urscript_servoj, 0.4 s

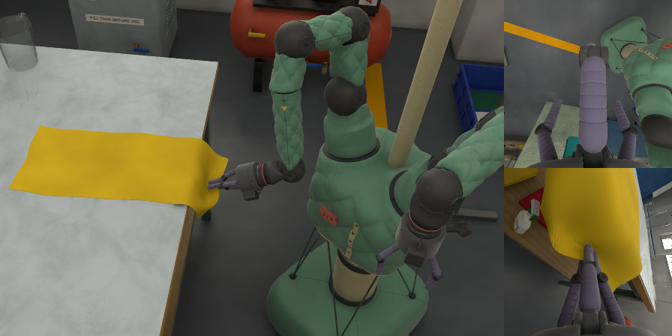R joints 2 -13 83 104 -131 76 71, 405 -303 775, 63 -65 -43, 30 -31 90, 4. L joints 3 -3 -6 117 -21 72 4, 369 303 1045, 0 0 -100, 0 -100 0, 102. Torso joints 96. Camera 1048 569 2027, -46 -50 -73, -77 64 4
servoj([0.0429, -0.2275, 1.4567, 1.8096, -2.2933, 1.3206, 1.2472]) # right
rq_move(246) # right
servoj([0.0480, -0.0513, -0.1130, 2.0469, -0.3690, 1.2618, 0.0662]) # left
rq_move(0) # left
set_torso([0.096])

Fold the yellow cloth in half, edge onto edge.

servoj([0.1860, 0.2535, 1.5131, 1.5158, -2.4859, 1.5961, 1.4156]) # right
rq_move(240) # right
servoj([0.0489, -0.0301, -0.1557, 2.0709, -0.3691, 1.2595, 0.0663]) # left
set_torso([0.097])
